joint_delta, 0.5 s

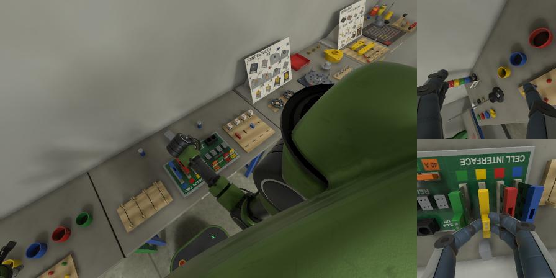R joints -9 -4 107 -36 -97 -86, 472 -214 113, 16 9 -98, -4 100 8, 6, tips 0 -13 144, 12 11 146, -12 10 147. L joints 36 1 120 0 -109 0, 473 511 248, 63 47 -62, -50 -37 -78, 126, tips 0 75 145, 12 -74 147, -12 -74 147. Torso joints 775. Base. Head -37 57. Camera 89 -41 927, 43 -33 -84, -60 -80 0

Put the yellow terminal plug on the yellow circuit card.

R499501513499489492517t500492500i500508500m500511500 L500500500500500500500 B500500500 E501500
